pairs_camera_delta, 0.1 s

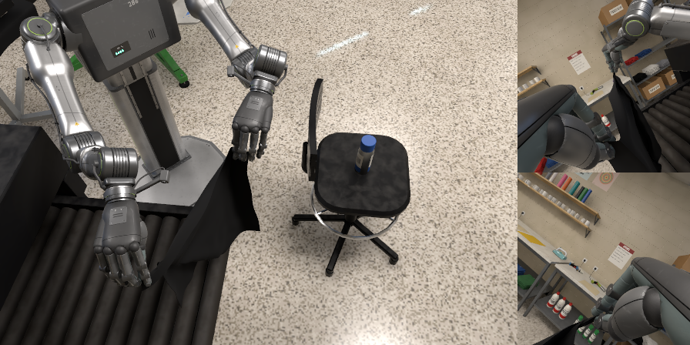R -241 218 854, 16 93 34, 10 33 -94, 0, tips 16 49 148, 27 61 150, 5 57 149, -15 58 145, -33 59 130. L -50 -49 1071, -16 84 52, 23 -48 84, 0, tips 16 -45 149, 26 -59 149, 5 -58 150, -15 -57 145, -33 -60 130. Camera 2145, -7 -57 -82

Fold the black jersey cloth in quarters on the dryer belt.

R: position x=-14 y=+40 z=+0 rotation rx=+0.9 ry=+2.9 rz=+4.6 grip=+1 thumb thumb_x=+4 thumb_y=+17 thumb_z=-6 index index_x=-3 index_y=-11 index_z=-4 middle middle_x=+0 middle_y=-3 middle_z=-1 little little_x=+0 little_y=+0 little_z=+0 | L: position x=-20 y=+1 z=-19 rotation rx=-0.7 ry=+5.8 rz=-2.1 thumb thumb_x=+3 thumb_y=-21 thumb_z=-7 index index_x=-1 index_y=+8 index_z=-3 middle middle_x=+0 middle_y=+6 middle_z=-3 ring ring_x=+0 ring_y=+0 ring_z=+0 little little_x=+1 little_y=-1 little_z=+0
